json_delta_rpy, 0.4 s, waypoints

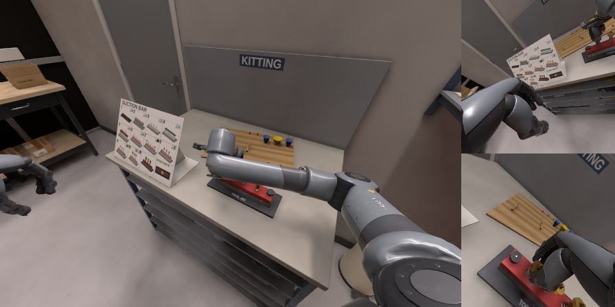R 593 -164 954, 0 1 -100, 75 -66 -1, 21, tips 17 28 123, 25 64 125, 6 66 124, -13 42 57. L 450 301 1129, 0 0 -100, -96 29 0, 32, tips 17 -22 124, 26 -71 124, 6 -71 124, -13 -40 67. Base. Head -17 38. Camera 133 -24 1412, 75 -23 -62, -29 -96 0

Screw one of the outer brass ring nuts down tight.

{"right": {"position": {"x": 0.0, "y": -0.8, "z": -0.4}, "rotation": {"roll": -0.5, "pitch": 0.0, "yaw": 14.2}, "grip": 0.29, "thumb": {"thumb_x": -0.3, "thumb_y": -3.0, "thumb_z": -0.6}, "index": {"index_x": 0.2, "index_y": 4.8, "index_z": -0.2}, "middle": {"middle_x": 0.0, "middle_y": 3.8, "middle_z": -0.1}, "ring": {"ring_x": 0.0, "ring_y": -0.5, "ring_z": 0.5}}, "left": {"position": {"x": -0.2, "y": -0.5, "z": 0.3}, "grip": 0.33, "thumb": {"thumb_x": 0.2, "thumb_y": 0.2, "thumb_z": 0.0}, "index": {"index_x": 0.3, "index_y": 0.1, "index_z": 0.0}, "middle": {"middle_x": 0.0, "middle_y": 0.1, "middle_z": -0.1}, "ring": {"ring_x": -0.1, "ring_y": 0.0, "ring_z": -0.8}}}
